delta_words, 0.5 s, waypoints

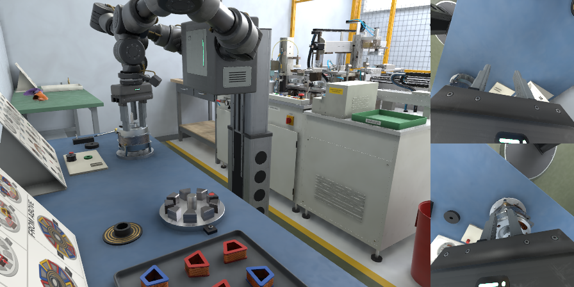R -305 258 1195, 0 100 0, 97 0 -23, 24. L -241 215 886, -1 100 -1, -61 -1 -79, 50. Base. Camera 390, 0 30 96, 100 1 0

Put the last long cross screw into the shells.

R left 109 down 5 away 31 tipaway 0 L away 1 tipaway 0 B500500500
